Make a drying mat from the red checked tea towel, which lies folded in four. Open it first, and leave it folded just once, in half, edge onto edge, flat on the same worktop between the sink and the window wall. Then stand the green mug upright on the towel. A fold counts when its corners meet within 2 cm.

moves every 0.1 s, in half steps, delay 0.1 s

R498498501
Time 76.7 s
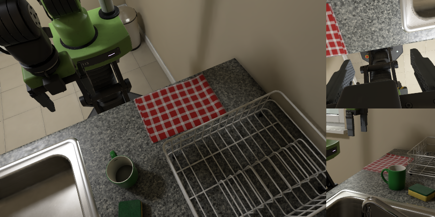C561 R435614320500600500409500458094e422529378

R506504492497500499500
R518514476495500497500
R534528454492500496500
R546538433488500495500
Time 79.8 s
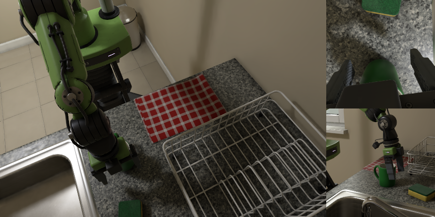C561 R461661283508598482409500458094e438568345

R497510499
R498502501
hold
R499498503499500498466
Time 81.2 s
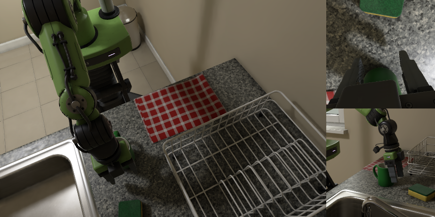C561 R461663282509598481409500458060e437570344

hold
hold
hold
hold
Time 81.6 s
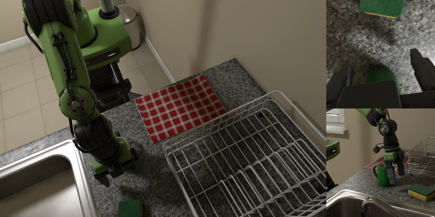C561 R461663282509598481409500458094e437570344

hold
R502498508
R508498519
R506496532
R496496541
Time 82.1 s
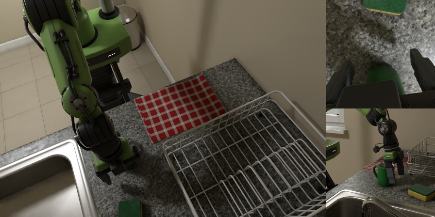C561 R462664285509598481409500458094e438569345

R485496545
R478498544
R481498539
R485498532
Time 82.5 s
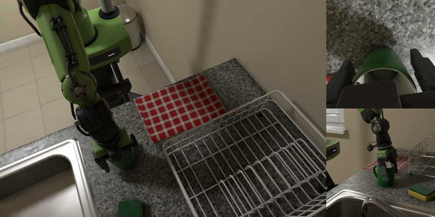C561 R459663294509598481409500458094e438561349

R489498520
hold
hold
R498496501500500500466
hold
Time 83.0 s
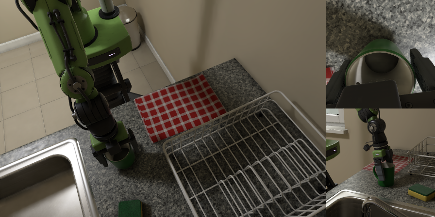C561 R458663297509598481409500458094e437559351

R499498503
hold
hold
hold
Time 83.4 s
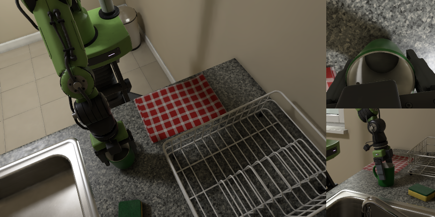C561 R458663297509598481409500458082e438559351

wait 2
R503482495
R512470484
R532474461
R549486443
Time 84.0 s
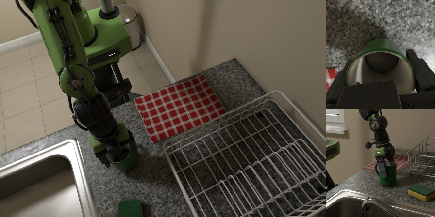C561 R461660293509598481409500458082e438560350

R556494432
R553498435
R538504453
R523512472
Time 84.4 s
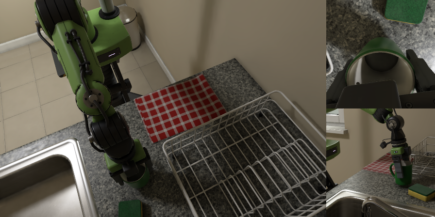C561 R472660281508598482409500458082e442572345

R508514487
R501510497
R496504501
R497500503
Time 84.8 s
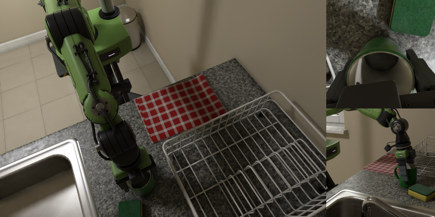C561 R474663278509598481409500458082e444579343

hold
hold
R498496501
hold
hold
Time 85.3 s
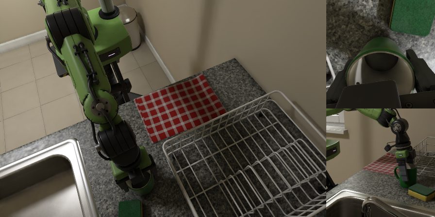C561 R474663278509598481409500458082e444580343

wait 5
R497498503500500500512
hold
hold
hold
hold
R498496501
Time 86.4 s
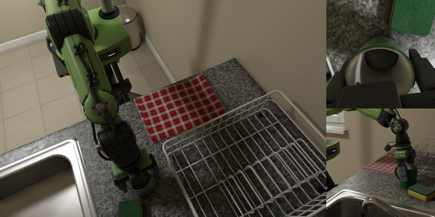C561 R474663278509598481409500458094e444580343

hold
hold
R497494503
R496478508
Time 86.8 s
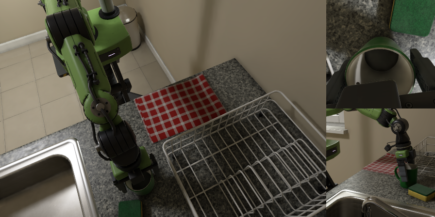C561 R474663278509598481409500458094e443579343

R493456511
R490430516
R490412522
R492414542503500501500
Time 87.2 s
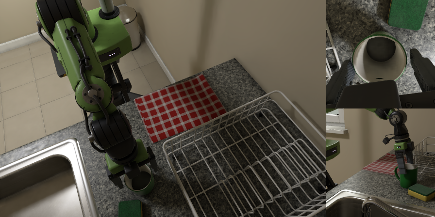C561 R473649281509598481409500458094e442568347

R494432563507502502500
R499464584509502501500
R503494597511502503492
R504506606514504504500
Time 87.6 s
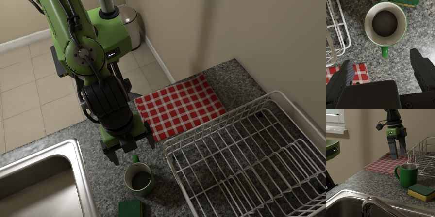C561 R473641298507599486409501459094e441553357

R504508606514504504476
R505508605516502503500
R505512605515502502474
R504526599513504502500
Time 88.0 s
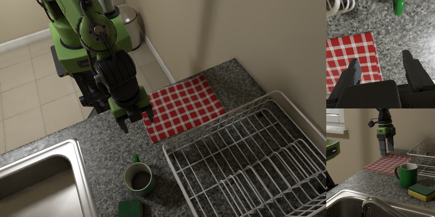C561 R474643320505600496408503462056e442545365

R502544587511504503480
R502562560
R501570535503500501493
R502556518
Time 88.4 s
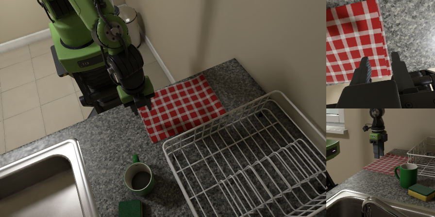C561 R475654333503600501407503464030e444546366

R499534511
R497514505
hold
R498498501
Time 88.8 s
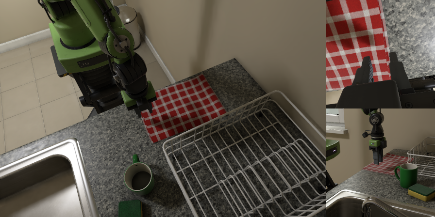C561 R475661335503600501407503463030e447550363

hold
R498500501
R498510501
R498522501
R498532501
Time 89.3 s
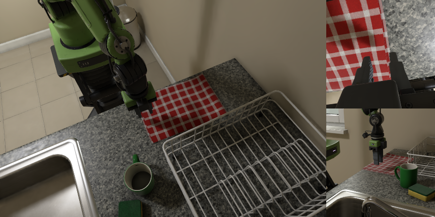C561 R476663335503600501407503463030e448552362

R497536503
R496528501
R496518501
hold
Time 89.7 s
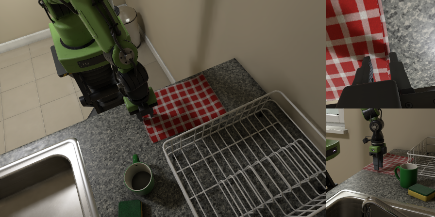C561 R476670335503600501407503463030e450556360

R498500501
hold
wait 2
R498500501
R498504501
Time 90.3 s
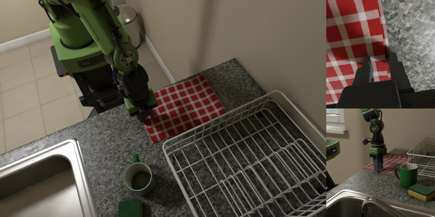C561 R476671335503600501407503463030e450557359

R498506501
R496508501
R496508501
R496508501
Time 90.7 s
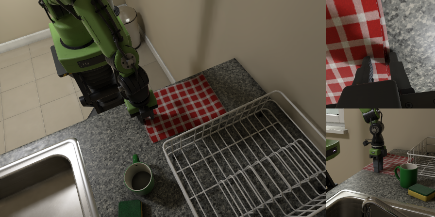C561 R476673335503600501407503463030e451558359

R498498501
hold
hold
hold
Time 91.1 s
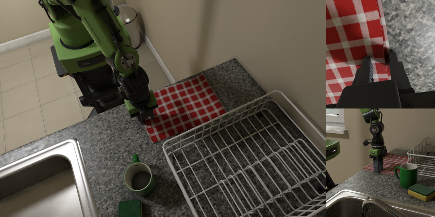C561 R476673335503600501407503463030e451558359

hold
hold
R493498498
R483500486500496500500
R469502474500494500500
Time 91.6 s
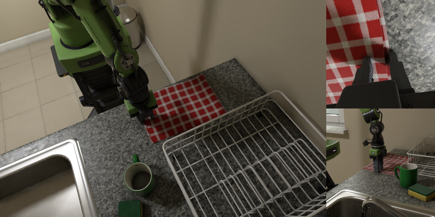C561 R475673334503600501407503463030e451558359

R460502464500494500500
R450502461500494500500
R442502462
R434504462
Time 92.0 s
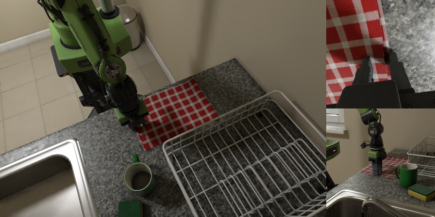C561 R465673326504600502409504459030e445559354

R429504466
R425504469
R423504469
R423504469
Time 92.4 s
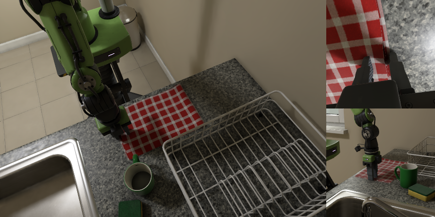C561 R453673319504600502409504459030e439559351

R423504467
R423504469
R426506471
R433506473
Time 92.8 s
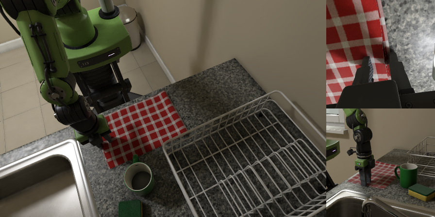C561 R437673312504600501409504459030e430560347

R448504481
R465504488
hold
R492504500
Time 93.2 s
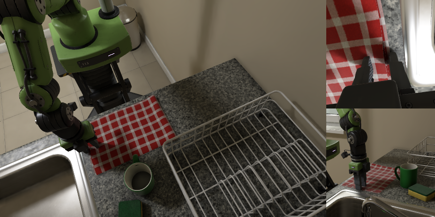C561 R428673308504600502409504459030e424561345

hold
hold
R499504503500498500490
R501504504500498500490
R504504505501500502490
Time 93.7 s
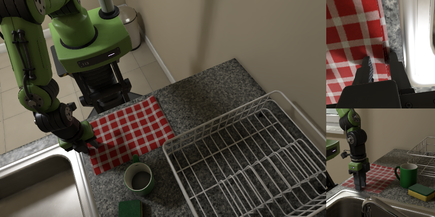C561 R428673308504600501409504458030e424561345

R508504506
R508502506500500500490
R508502506500500500490
R506504506500500500493
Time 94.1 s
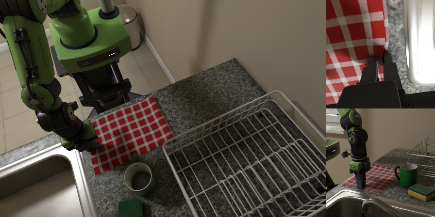C561 R430673309503600501409503458013e425561345

R507502508500500500494
R507504508500500500495
hold
hold
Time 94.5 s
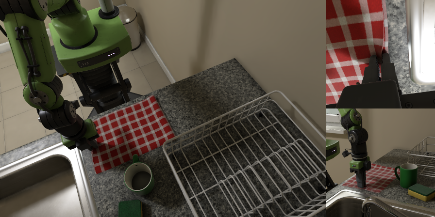C561 R430672309503600501409503458009e425560346

R501504504
hold
hold
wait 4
R501492504
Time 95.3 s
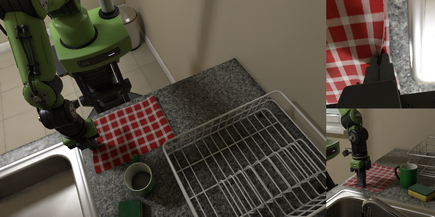C561 R431672309503600501409503458006e425560346

R502476506
R503470503
R501468504
R499480504
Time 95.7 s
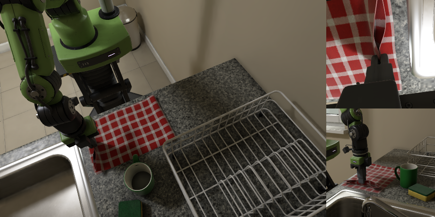C561 R432666310503600501409503458003e426556348

R499492503
hold
hold
hold
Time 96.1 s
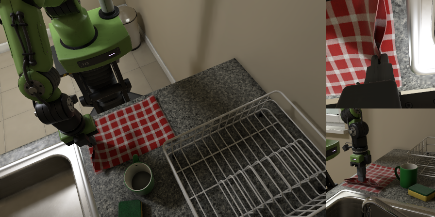C561 R432666310503600501409503458003e425555349

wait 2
R503472503
R508444506
R518420511
R530406516
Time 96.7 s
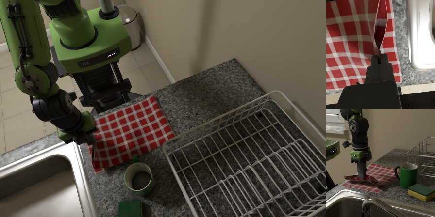C561 R433658311503600501409503458003e425548354

R544404522
R556410526
R566420532
R571428534
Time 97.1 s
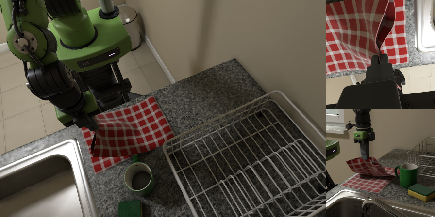C561 R442640315503600501409503458003e427540363

R579436538
R584446541
R591454543
R591464543
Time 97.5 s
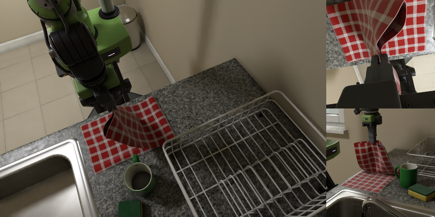C561 R462625324503600501409503458003e433535374

R593472544
R593478544501500497500
R596484546501500496500
R596492548498500494500
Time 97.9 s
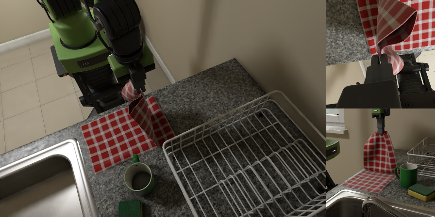C561 R483620333504600501409504459003e440536377

R596500548
R596506546499498496500
R596514546500498494500
R593522544500500494500
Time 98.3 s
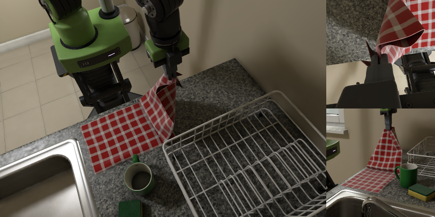C561 R502620342506600501409506458003e449540378

R591528545498500494500
R591534543498500494500
R586542542498500494500
R583550539498500494500
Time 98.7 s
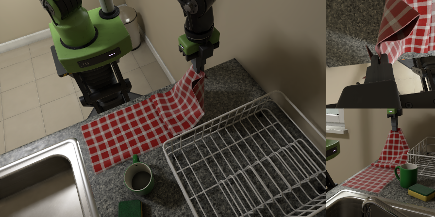C561 R525628353510600500410509458003e465552381

R578558536498500494500
R573566534498500494500
R566574530498500492500
R558580526498500492500
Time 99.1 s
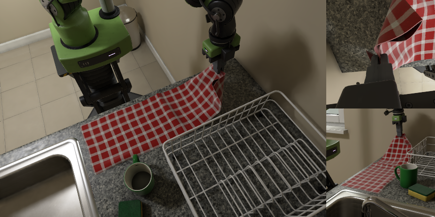C561 R543642361513599500410511458003e478568384

R544580522498500494500
R532576515498500494500
R520568511
R513562507499500496500
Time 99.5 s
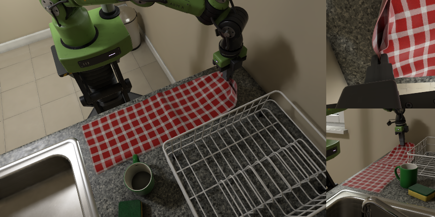C561 R552659366516599499410514458003e484584386

R508550504
R503534503
R501516502
hold
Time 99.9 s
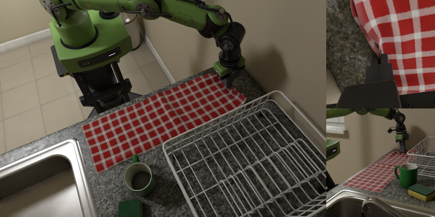C561 R554670366517599498410514458003e486591387

hold
hold
R496498501499500498515
hold
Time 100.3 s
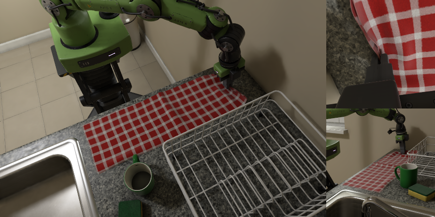C561 R554670366517599498410515458003e486591387

R496498501500500500500
hold
hold
R496496501
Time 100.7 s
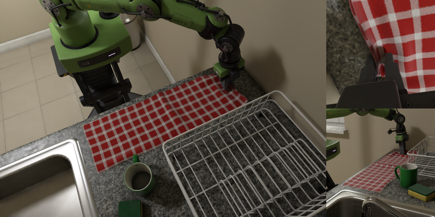C561 R554670366517598498410515458018e485591387

hold
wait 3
R511500507501500496500
R526502515500500492500
R538500522496500487500
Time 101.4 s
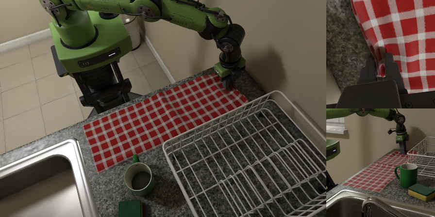C561 R557670368520598498411517458018e486594388

R541490523494500481505
R520454519495500485500
R490422509498500492514
R453418491497500499500
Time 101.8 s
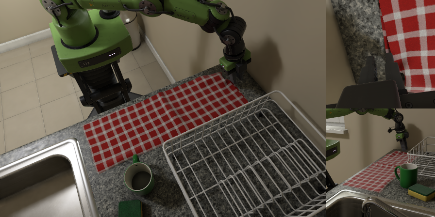C561 R563665371529596495413524457018e486590390

R425434475497500505519
R409454463496502508500
R402466461496502508509
R400472460496500508500
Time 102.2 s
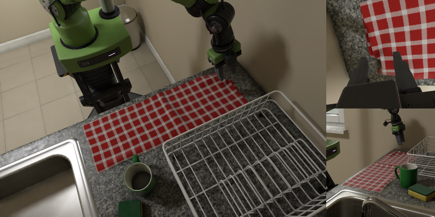C561 R547652365527596492412521457048e478567386

R401472458495500510510
R400472456495502510500
R398472456497502509509
R399472458497502509500
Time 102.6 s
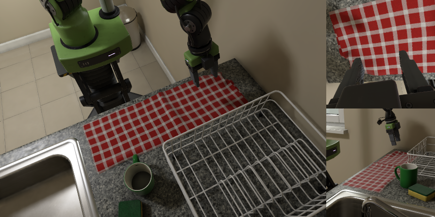C561 R524646355520597488411514457069e463550381

R401472458495502510509
R400472456495502510500
R400472456496500508510
R403474451496500508500
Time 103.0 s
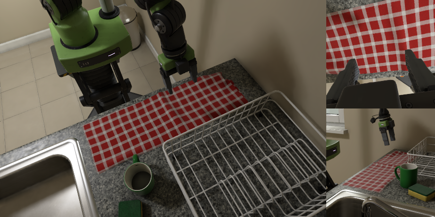C561 R505641347515598485410507458085e454543380

R409478442495502510506
R418482431
R429486421497500505500
R441492412
